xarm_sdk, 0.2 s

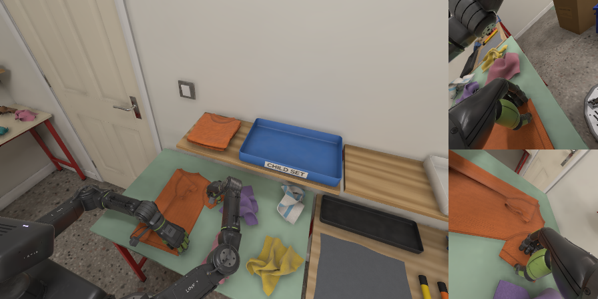R 628 -189 16, 1 0 -100, 40 92 0, 29, tips 15 25 125, 21 69 126, 3 69 125, -13 69 121, -27 71 110. L 346 -141 16, 1 0 -100, 0 100 0, 22, tips 15 -28 125, 21 -65 125, 4 -65 126, -12 -66 121, -28 -68 109. Base. Camera 54 -475 923, 69 28 -67, 38 -93 0
right.set_servo_cartesian([628.3, -188.7, 16.0, 179.8, 0.5, 156.3])
right.set_gripper_position(257)
right.move_thumb(15.0, 24.8, 124.8)
right.move_index(21.3, 69.0, 125.5)
right.move_middle(3.5, 68.5, 125.2)
right.move_ring(-12.8, 69.2, 121.3)
right.move_little(-27.3, 70.8, 109.6)
left.set_servo_cartesian([345.9, -141.2, 16.2, -180.0, 0.4, -179.8])
left.set_gripper_position(198)
left.move_thumb(15.2, -28.0, 124.9)
left.move_index(21.2, -65.3, 125.5)
left.move_middle(4.0, -65.3, 125.5)
left.move_ring(-12.3, -66.2, 121.3)
left.move_little(-27.9, -68.3, 109.2)
base.move(0.0, 0.0, 0.0)

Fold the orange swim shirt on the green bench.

right.set_servo_cartesian([628.9, -186.6, 12.5, 179.9, 0.3, 156.4])
right.set_gripper_position(166)
right.move_thumb(15.0, 30.3, 124.6)
right.move_index(21.3, 64.0, 125.5)
right.move_middle(3.5, 63.5, 125.2)
right.move_ring(-12.8, 64.2, 121.3)
right.move_little(-27.3, 65.8, 109.6)
left.set_servo_cartesian([345.7, -138.5, 13.1, -180.0, 0.3, -179.7])
left.set_gripper_position(96)
left.move_thumb(15.2, -35.0, 124.9)
left.move_index(21.2, -61.1, 125.4)
left.move_middle(4.0, -59.3, 125.5)
left.move_ring(-12.3, -63.1, 121.2)
left.move_little(-27.9, -63.3, 109.2)
base.move(-0.2, 0.1, 0.0)
